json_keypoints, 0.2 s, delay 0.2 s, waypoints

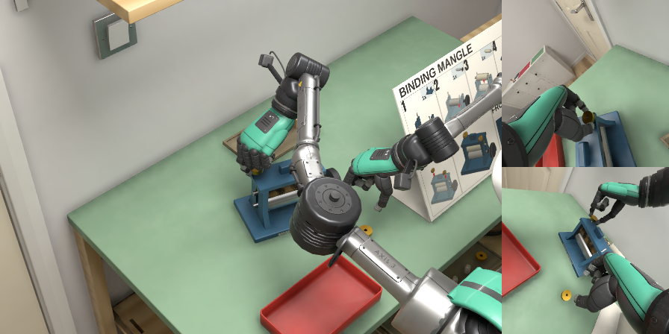R 454 23 923, 0 0 -100, 96 29 0, 26, tips 15 18 125, 16 75 126, 6 44 74, -10 40 66, -21 39 59. L 640 139 956, 0 0 -100, -10 -99 0, 11, tips 14 -28 124, 15 -64 125, 7 -45 63, -10 -43 56, -22 -42 50. Base. Camera -108 850 1967, 52 -49 -70, -68 -74 1
{"right": {"points": [454.0, 22.4, 1042.9, 432.1, 16.1, 922.9, 476.2, 29.6, 923.0], "thumb": [14.9, 18.4, 124.6], "index": [15.6, 75.3, 125.8], "middle": [6.0, 43.8, 74.0], "ring": [-9.6, 39.9, 66.0], "little": [-21.4, 39.3, 59.4]}, "left": {"points": [639.6, 139.3, 1076.4, 638.1, 123.5, 956.4, 641.2, 154.7, 956.3], "thumb": [14.2, -28.3, 124.4], "index": [15.2, -64.3, 125.4], "middle": [6.9, -45.0, 62.9], "ring": [-10.2, -43.5, 55.7], "little": [-21.8, -42.2, 50.4]}, "base": [0.0, 0.0, 0.000]}

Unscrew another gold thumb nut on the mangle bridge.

{"right": {"points": [454.5, 22.5, 1043.3, 432.4, 16.1, 923.3, 476.4, 30.0, 923.4], "thumb": [15.0, 18.8, 124.6], "index": [15.6, 75.2, 125.8], "middle": [6.0, 43.9, 73.6], "ring": [-9.6, 40.2, 65.3], "little": [-21.0, 39.3, 59.2]}, "left": {"points": [639.6, 139.4, 1078.4, 638.6, 129.2, 958.4, 640.7, 149.1, 958.3], "thumb": [17.2, -40.2, 121.4], "index": [17.0, -51.4, 121.7], "middle": [6.9, -45.1, 62.9], "ring": [-10.3, -43.7, 55.5], "little": [-21.4, -42.2, 50.3]}, "base": [0.4, 0.1, 0.000]}
